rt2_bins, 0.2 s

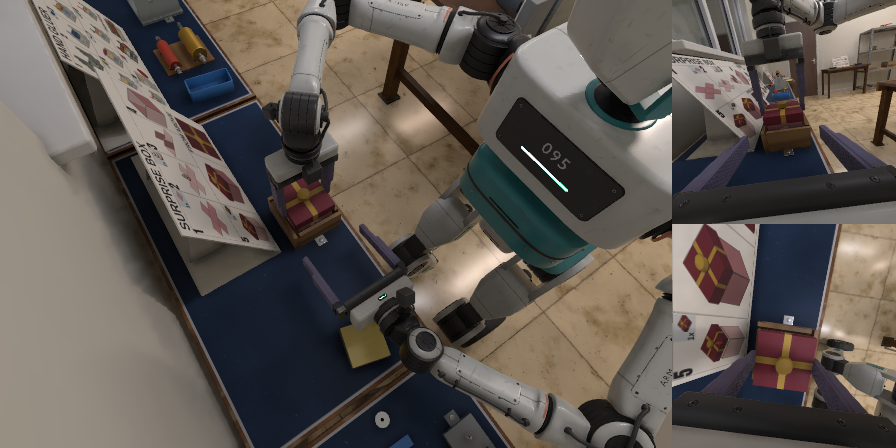R 438 -268 95, 0 -1 -100, -100 0 0, 98. L 438 -137 85, 1 -98 -21, -100 -1 0, 128. Camera 640 96 806, -28 -35 -89, -84 55 5

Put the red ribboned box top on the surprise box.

0 128 128 126 128 128 128 70 128 128 128 128 128 128 0
